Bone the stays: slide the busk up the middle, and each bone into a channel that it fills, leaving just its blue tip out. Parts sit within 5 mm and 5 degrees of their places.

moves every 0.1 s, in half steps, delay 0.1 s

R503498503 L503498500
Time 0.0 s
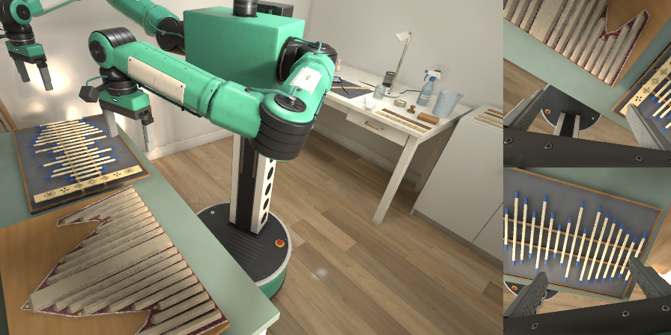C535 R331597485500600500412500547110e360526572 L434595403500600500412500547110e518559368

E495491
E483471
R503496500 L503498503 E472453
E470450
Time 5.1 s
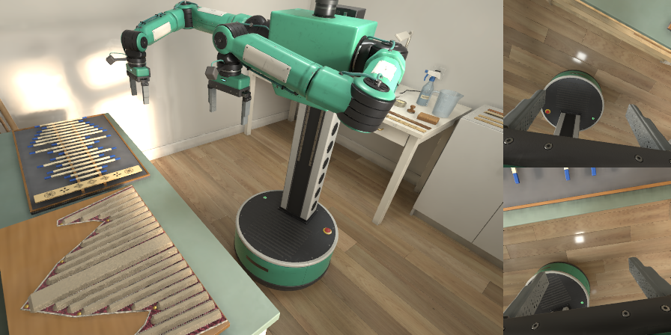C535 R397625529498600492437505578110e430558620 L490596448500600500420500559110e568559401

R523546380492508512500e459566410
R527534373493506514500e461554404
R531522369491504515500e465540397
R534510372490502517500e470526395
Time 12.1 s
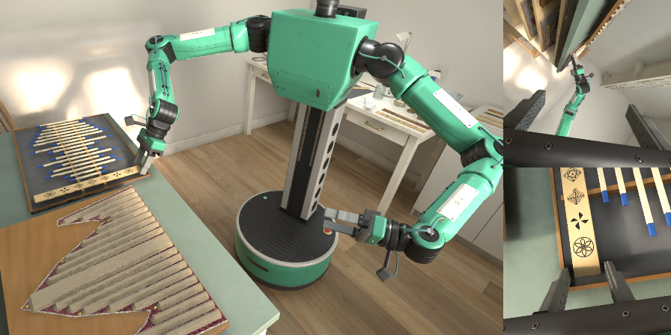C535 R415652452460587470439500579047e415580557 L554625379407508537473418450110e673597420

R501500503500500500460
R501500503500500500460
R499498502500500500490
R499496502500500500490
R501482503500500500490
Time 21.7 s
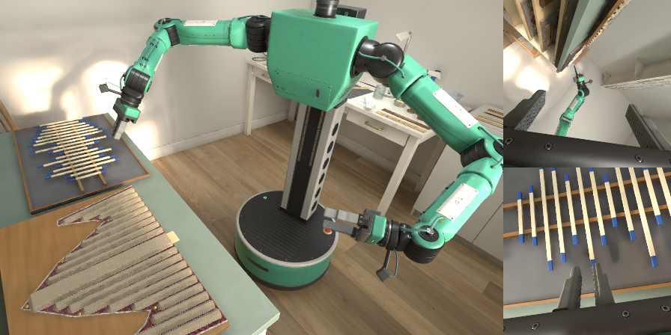C535 R387639482460586469439500579016e417568591 L554625379407508537473418450110e672597420

R438506588
R439514586500502500500
R442522581
R452526568
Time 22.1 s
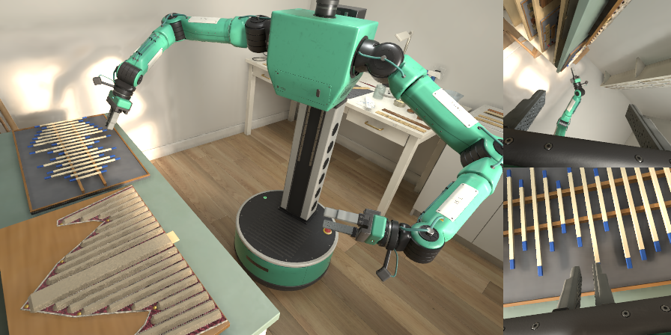C535 R372641503460586469439500579016e421566604 L554625379407508537473418450110e672597420

R465522550
R482512529
hold
hold
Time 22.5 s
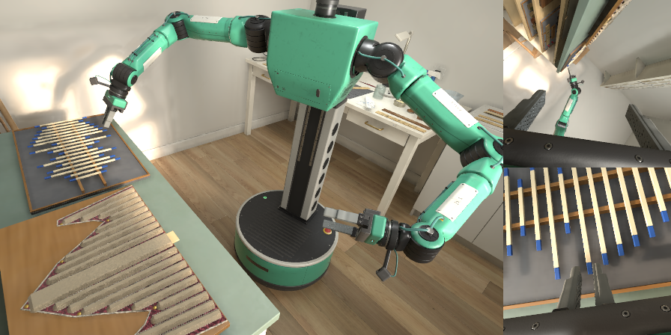C535 R364646514460587469439500580016e424565609 L554625379407508537473418450110e672597420

hold
hold
hold
R503498499
hold
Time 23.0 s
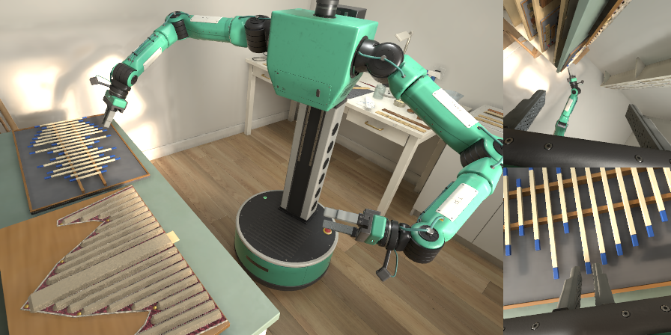C535 R364646514460587470439500580016e424565609 L554625379407508537473418450110e672597420

hold
hold
R499508502
R498518504
R499524502
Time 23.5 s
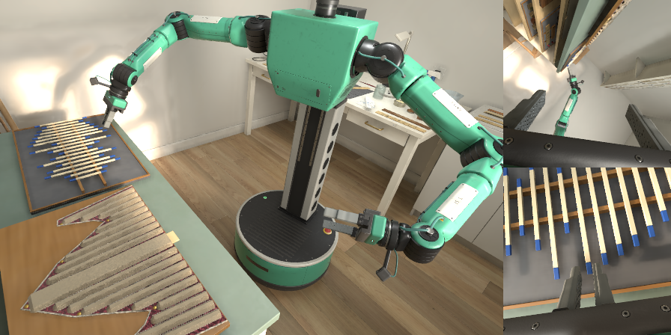C535 R364647514460587470439500580016e423565609 L554625379407508537473418450110e672597420

R499524502
R502516501
R502506501 L502498501
hold
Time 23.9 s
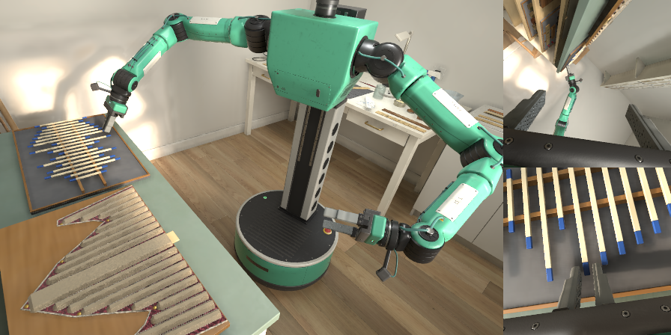C535 R363652514460587470440500580016e423566607 L554625379407508537473418450110e672597420

hold
R502498501500500500484
hold
hold
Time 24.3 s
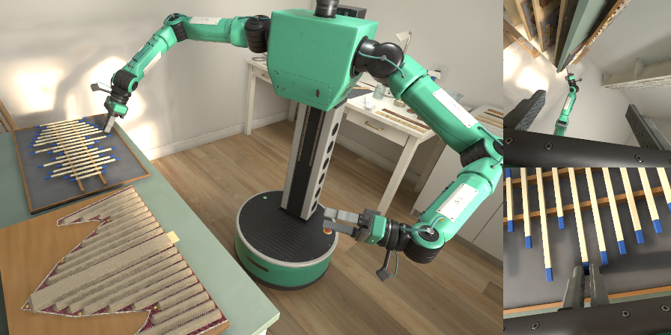C535 R363652514460587470439500580007e423567607 L554625379407508537473418450110e672597420

hold
R502494501
R501478503
R504460500
R523444489
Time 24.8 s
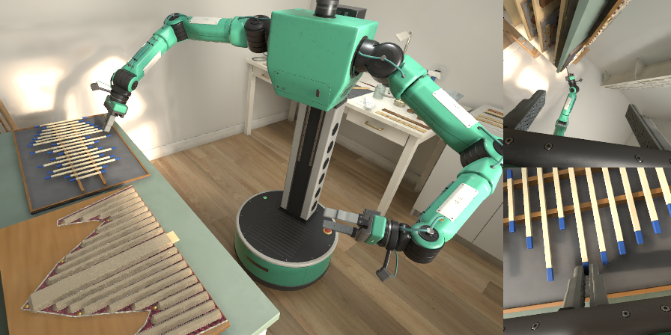C535 R363651514460587470439500580007e423566608 L554625379407508537473418450110e672597420

R544436477
R570452460
R587476448e488496479
R594492441500498500500e486504469
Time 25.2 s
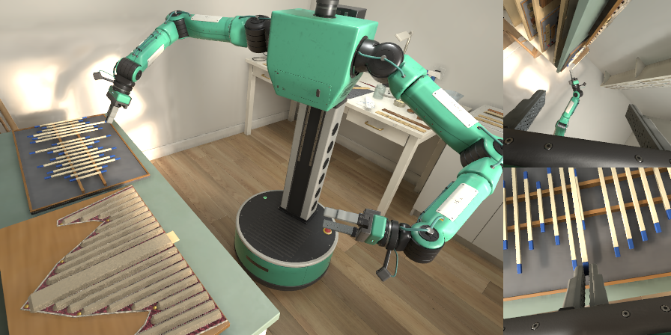C535 R372639509460586470440500580007e424564610 L554625379407508537473418450110e672597420

R593494438e483512461
R594502441
R590498441
R592498442500498500500
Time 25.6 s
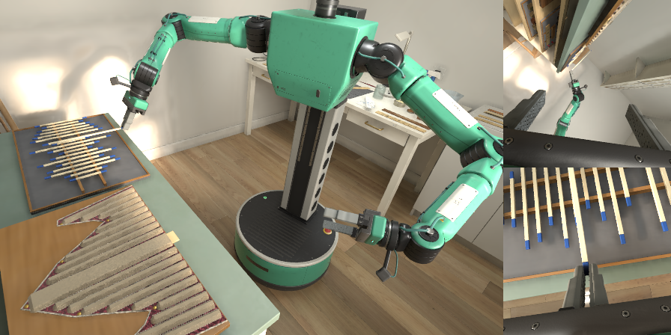C535 R392638496460586469439500579007e420566602 L554625379407508537473418450110e672598420

R594496442
R595498443
R596500442e483520419
R595502439500498500500e485520409
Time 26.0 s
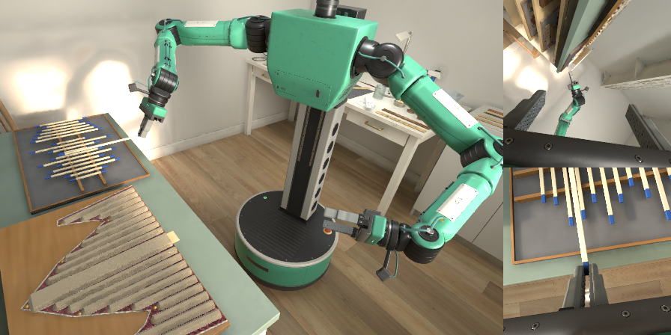C535 R412638483460586469438500579007e417571589 L554625379407508537473418450110e672598420

R595502439e490524404
R594504442e496528401
R595504445
R595502445
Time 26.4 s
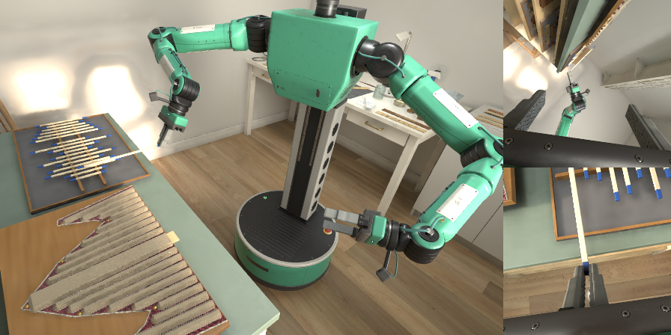C535 R433639469460587469438500578007e414576569 L554625379407508537473418450110e672597420

R595500445500498500500
R595496443e521524390
R590496445e525518395
R590498445e531518397
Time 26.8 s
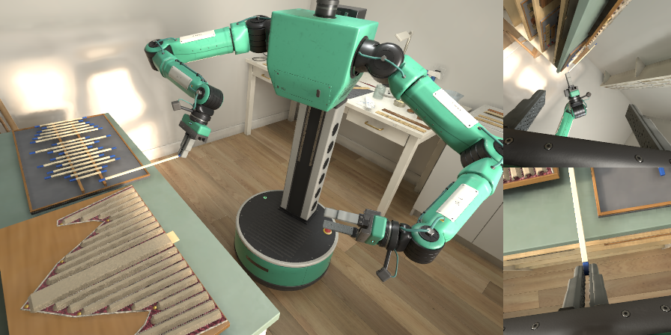C535 R454639457461587469437499578007e417582546 L554625379407508537473418450110e672597420

R593500444498498499500e542524396
R591500443e547520401
R590498445e552518403
R588496444e557514407
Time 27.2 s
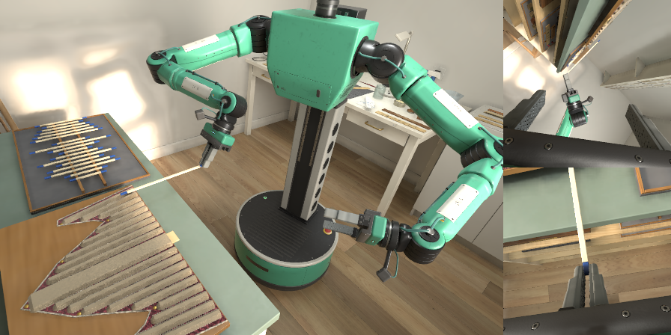C535 R474639444461587469437500578007e426587523 L555625379407508537473418450110e672597420

R588496444e564516411
R586496444500498500500e566512416
R584500444e570510422
R574502451e563508437
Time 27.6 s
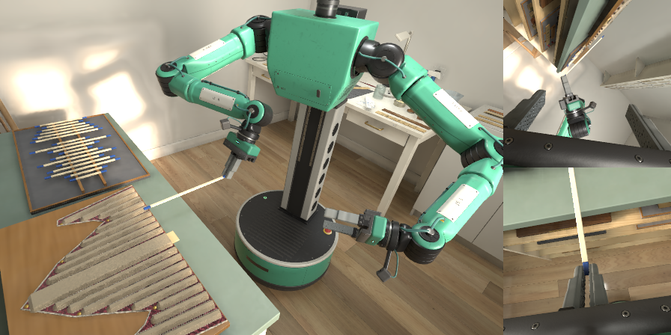C535 R493639431461587469436499577007e440590504 L555625379407508537473418450110e673597420

R559504464e554508452
R533514482e531510477
R509522495
R497524501
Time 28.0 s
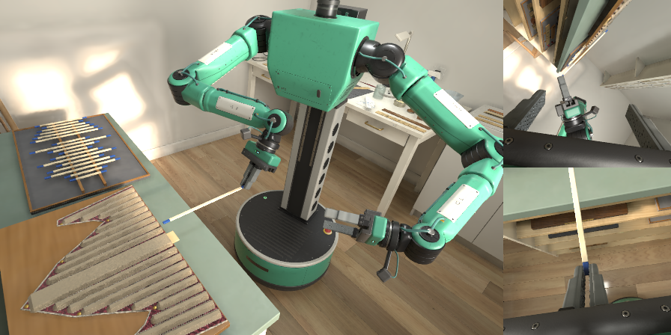C535 R506641422461587469436499577007e451591493 L555625378407508537473418450110e672597420

R497520501
R499510502
hold
hold
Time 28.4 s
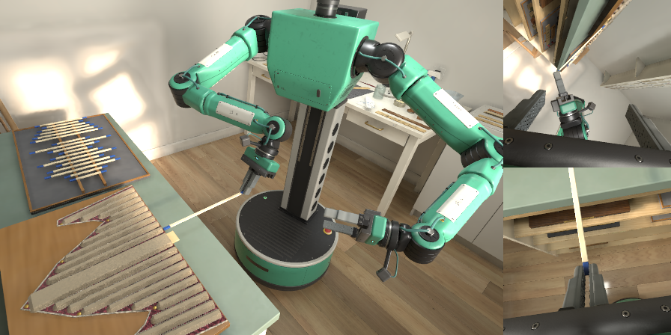C535 R505645422461587468436500577007e451594494 L554625379407508537473418450110e672597420

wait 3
R498498504
R497498505
hold
hold
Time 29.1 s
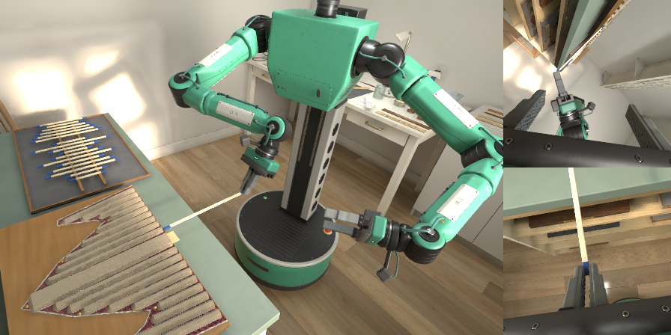C535 R505645422461587468436500577007e451594494 L555625379407508537473418450110e672597420

hold
R497500505
R497500507
R497500507
hold
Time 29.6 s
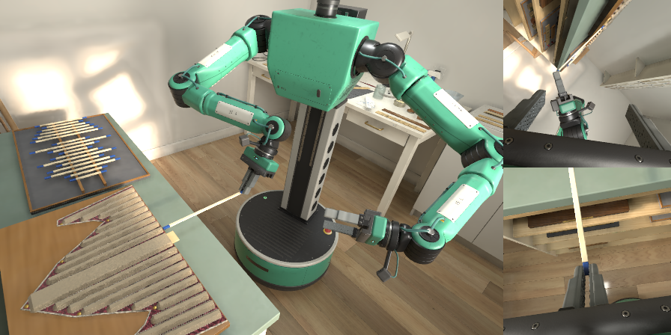C535 R505646423461587468436500577007e451594495 L555625379407508537473418450110e672597420

R493498501
R490498498
R487500494
R490500493
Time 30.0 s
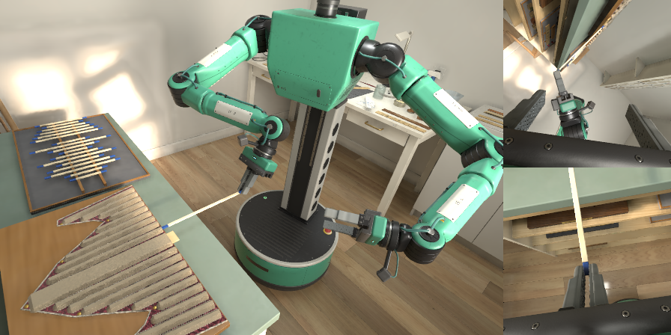C535 R504646423461587468436500577007e450594495 L555625379407508537473418450110e672597420

R493498497
hold
R499498502
hold
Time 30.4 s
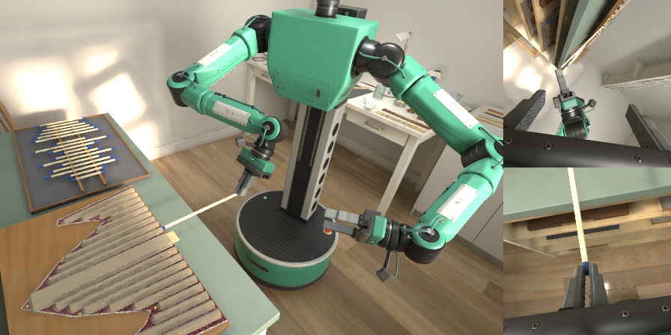C535 R502646421461587468436500577007e449593496 L555625379407508537473418450110e672597420

R497498501
R479496488
R458496471e488484501
R445498456e488482501
R439498447e494486499
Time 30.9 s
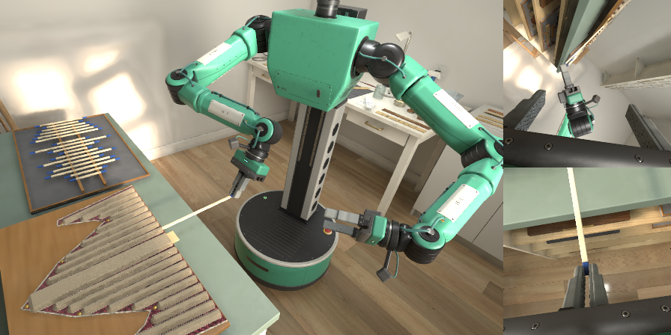C535 R496646417461587468436499577007e448592496 L555625379407508537473418450110e673597420

R433498444e494484499
R429496444
R425496443
R430498443
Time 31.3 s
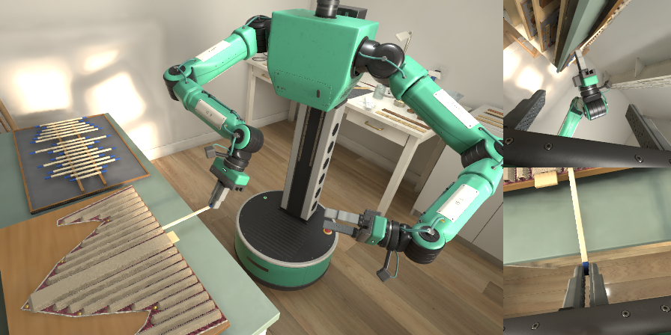C535 R481646404461587469436499577007e447588496 L555625379407508537473418450110e673597420

R433500444e511490485
R434502442e516488481
R431502441e522490477
R433500444
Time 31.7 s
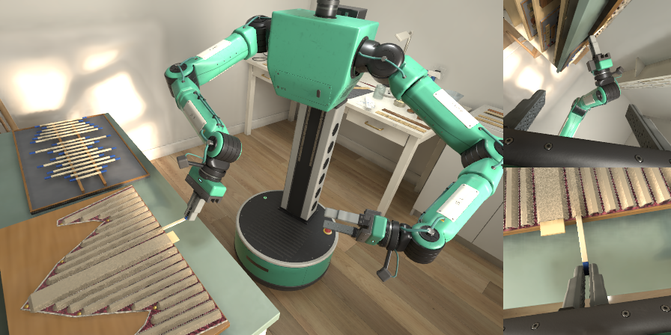C535 R467646391461587469436499577007e449586493 L555625379407508537473418450110e673597420

R451500459
R471500477
R488500492
R498500499
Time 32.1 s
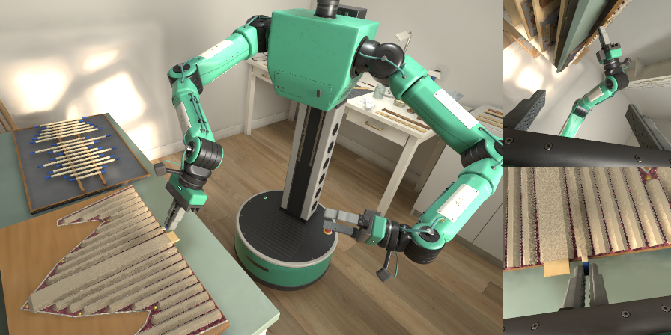C535 R457646383461587469436499577007e452585490 L554625379407508537473418450110e672597420

hold
hold
R496500498
R494498495
R495498497
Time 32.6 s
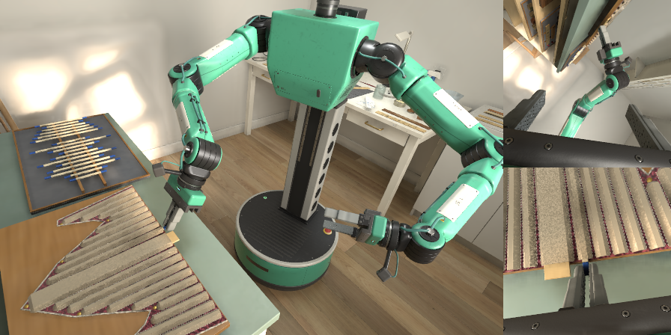C535 R456646383461587469436499577007e453585489 L555625379407508537473418450110e673597420

R498498499
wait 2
R498500499498500499515
R498500499498500499509
hold
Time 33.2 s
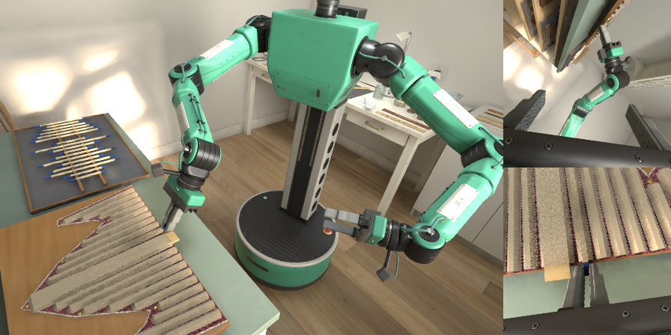C535 R456646382461587468436500577019e453585489 L555625379407508537473418450110e672597420

hold
R503486508
R507466512
R497460530
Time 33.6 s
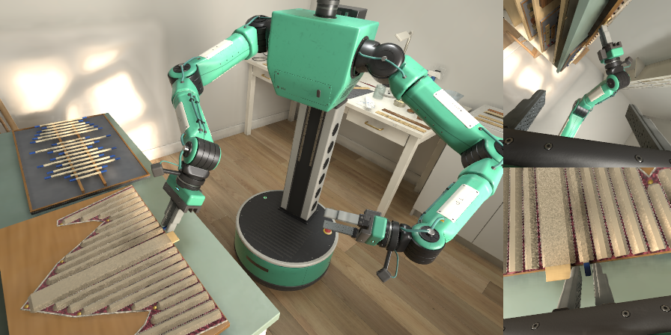C535 R456645382462587468436500577016e452585489 L555625378407508537473418450110e673597420

R473470553e451486539
R446482572e435488558
R434492584e432494570
R432498587
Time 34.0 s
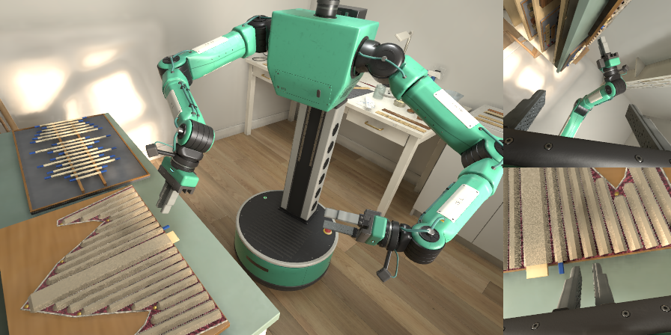C535 R449639394461586468436500577016e442582498 L554625379407508537473418450110e673597420

R433500590
R438500590
R438498590502502501500e453494582
R437496587e457488581
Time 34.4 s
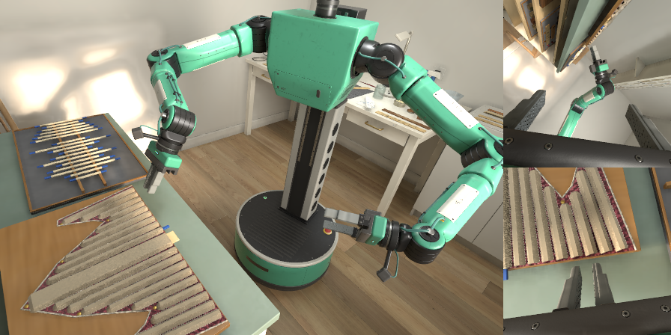C535 R435639413461586468436500577016e428582517 L555625379407508537473418450110e673597420

R435498586500502500500e462492586
R434502588e467496588
R431502589e471490590
R431500589
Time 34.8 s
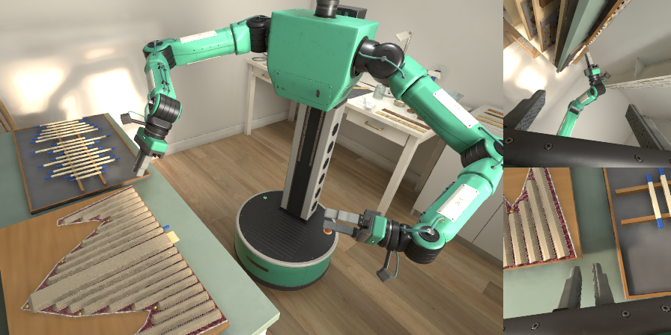C535 R421639432461586468437500578016e419580536 L555625379407508537473418450110e673597420

R435498586
R437500587500502500500
R438502588e490484586
R438500588
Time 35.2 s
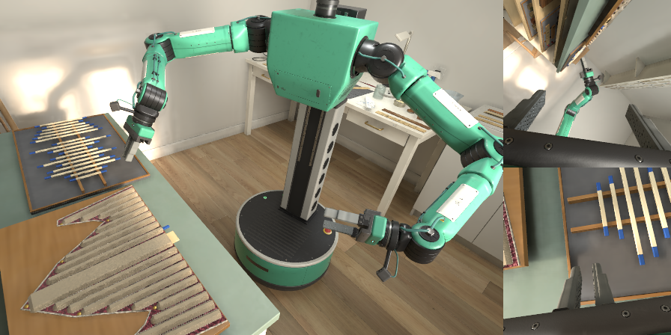C535 R407639450461586469438500578016e415578557 L554625379407508537473418450110e673597420

R436496589
R435496591
R435496591501502498500
R437496587
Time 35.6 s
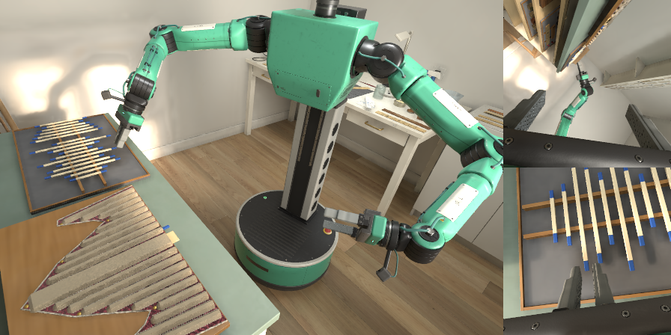C535 R393639470461586469438500578016e415574576 L554625379407508537473418450110e672597420

R440496585e511480565
R442500585e513478561
R440502585e515480558
R438502584500502500500
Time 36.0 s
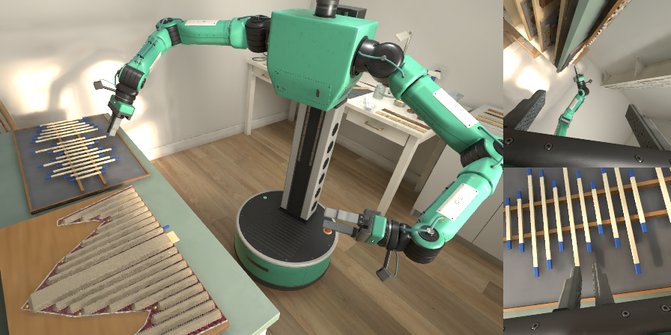C535 R379639488461587469438500579016e417569593 L554625379407508537473418450110e672597420

R436502585
R436508585
R435516586
R443520579
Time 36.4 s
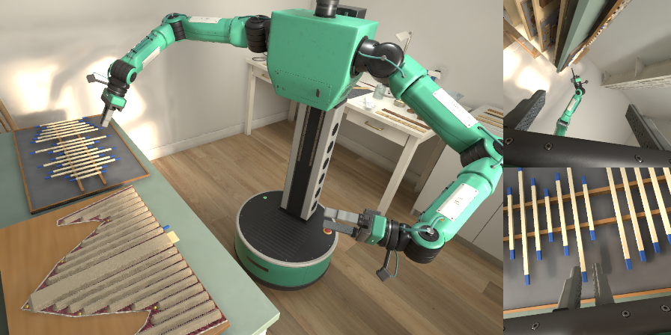C535 R365641507461587470439500579016e421566604 L554625379407508537473418450110e672597420

R459522563
R477516540499502502500
R491506518
hold
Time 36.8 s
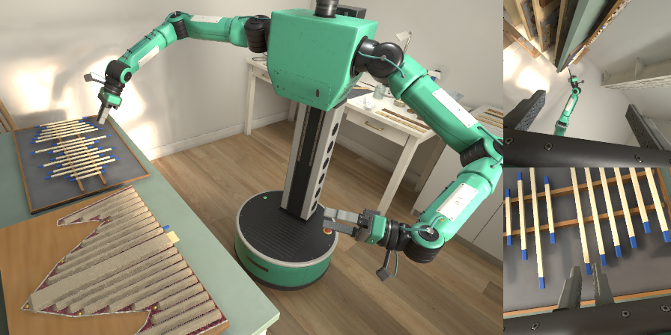C535 R357645518460587470439500580016e424565610 L554625379407508537473418450110e672597420

hold
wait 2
R503498499
R504498497
hold
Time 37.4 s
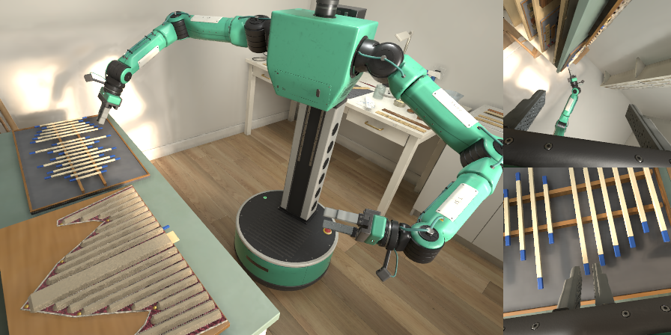C535 R357645518460586470440500580016e424565610 L554625379407508537473418450110e672597420

hold
hold
R504510502
R504522502
R502528501
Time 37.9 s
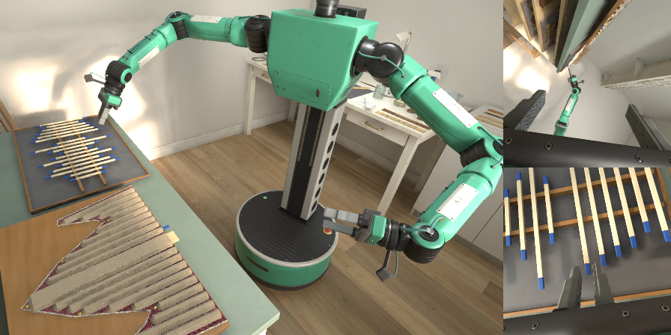C535 R357646518460586470440500580016e424565610 L554625379407508537473418450110e672597420

R500528500
R501518498
R500506500
R502500501
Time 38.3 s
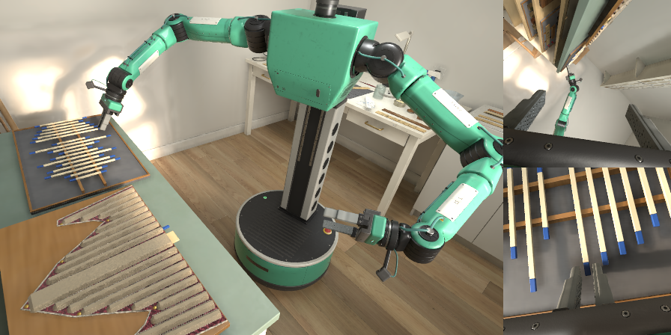C535 R357652517460587470440500580016e423567608 L554625379407508537473418450110e672597420

hold
hold
R502498501500500500484
hold
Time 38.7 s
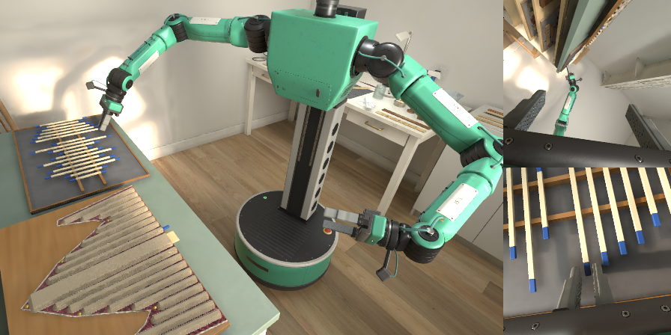C535 R357652517460587470440500580013e423567608 L554625379407508537473418450110e672597420

hold
hold
R502494501
R500482500
R503466499
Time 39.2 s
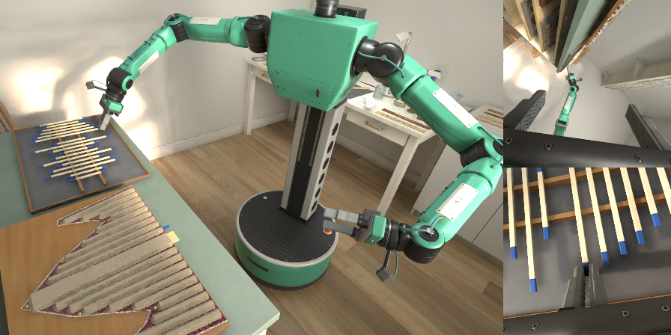C535 R357651517460587470440500580007e423567608 L554625379407508537473418450110e672597420

R518446491
R539434479500498500500
R564450462
R585476447
